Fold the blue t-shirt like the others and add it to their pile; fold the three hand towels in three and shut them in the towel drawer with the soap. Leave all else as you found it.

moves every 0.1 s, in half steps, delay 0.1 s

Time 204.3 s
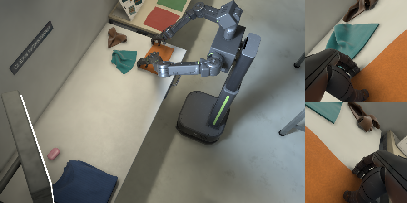C560 R515954650497600502407497538037t513515604i517564605m503564605r490565602l477566592e598879674 L490954594497600501592503462037t512485604i517436605m503436605r489436603l477434592e527867523

R502506499 L502506499
L502506499
hold
Ri500501500 Lt501501501
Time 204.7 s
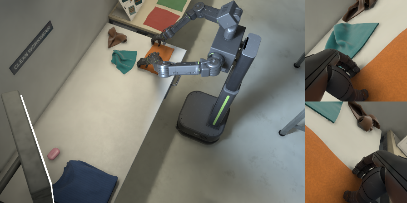C560 R515954650497600502407497538037t513515604i517564605m503564605r490565602l477566592e598879674 L490954594497600502592503462036t512485604i517436605m503436605r489436603l477434592e527868523

Rt500499501
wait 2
Rt500505500i500496500m500496500r500495500l500495500 Lt501495500i500505500m500505500r500506500l500505500
R502504499 L501504497
Rt500505500i500495500m500495500r500495500l500495500 Lt501495500i500505500m500505500r500506500l500505500
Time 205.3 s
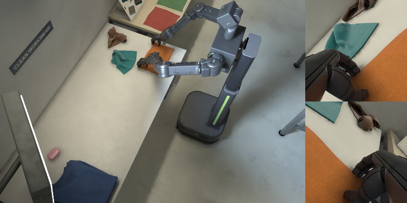C560 R515954650497600501407497538034t512516605i517562605m503562605r490562602l476564592e598879674 L490954594497600501592503462033t512484605i517438605m503438605r489439603l477436592e527868523

Rt500503500i500498500m500498500r500496500l500496500 L499504498t501499500i500501500m501500500r500504500l500504500
Rt501509499i500496500m500498500r500496500l500495500 Lt501491498i500505499m500502499r500505500l500506500
Rt502517496i500492498m500496499r500496500 Lt502483496i500509498m500504499
Rt502522493i500489497m500494498r500497500l500497500 Lt502478494i500511497m500506499
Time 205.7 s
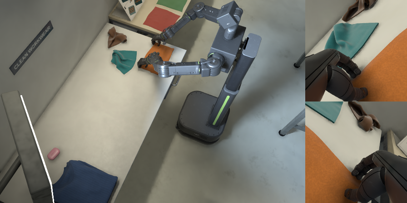C560 R515954650497600501407497538025t512521604i517558605m503559605r490557602l476558592e598879674 L490954594497600501592503462024t512479604i517443605m504442605r489445603l477443592e527868523

Ri500491498m500494499r500496500l501497500 Li500508498m500505499r500502500l500502500
Rt500506498i500496499m500497500l501496500 Lt501492498m500504500r500503500l500503500
Rt500499501i500499500r500497500 Lt500500501i500502500m500502500r500504500l500504500
Rt499496502r500497500l500497500 Lt500502501i500501500
